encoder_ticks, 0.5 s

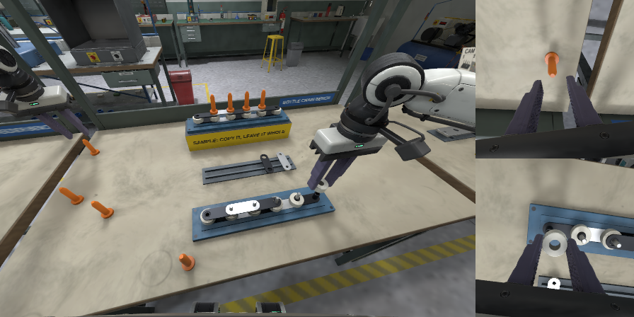R joints 98 54 -88 118 -82 95 -128, 395 -220 102, 1 1 -100, -20 98 0, 38. L joints 92 50 -81 38 79 -83 13, 610 579 102, 23 11 -97, -43 90 0, 38. Torso joints 331. Base. Camera 150 0 450, 69 0 -72, 0 -100 0
3161,2665,1042,3390,1111,3123,597,38,3093,2619,1130,2480,2946,1104,2197,38,331,0,0,2048

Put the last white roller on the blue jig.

3138,2685,1016,3397,1077,3095,580,28,3091,2619,1129,2481,2946,1106,2199,38,332,0,0,2048
